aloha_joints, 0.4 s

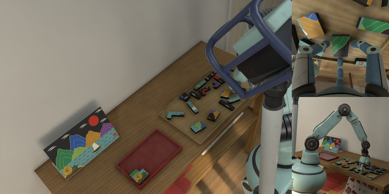R joints 38 33 114 10 28 60, 330 -282 29, 0 0 -100, -31 -95 0, 62, tips 0 -39 147, 34 20 147, -34 19 147. Torso joints 278. Base. Camera -226 748 1221, 56 -40 -73, -69 -71 -13
[0.671, 0.571, 1.995, 0.182, 0.480, 1.052, 0.44, 0.000, -0.039, 0.147, 0.034, 0.020, 0.147, -0.034, 0.019, 0.147, 0.278, 0.000, 0.000, 0.000]

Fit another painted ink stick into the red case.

[0.671, 0.584, 1.993, 0.188, 0.467, 1.048, 0.44, 0.000, -0.040, 0.147, 0.034, 0.020, 0.147, -0.034, 0.020, 0.147, 0.278, 0.000, 0.000, 0.000]
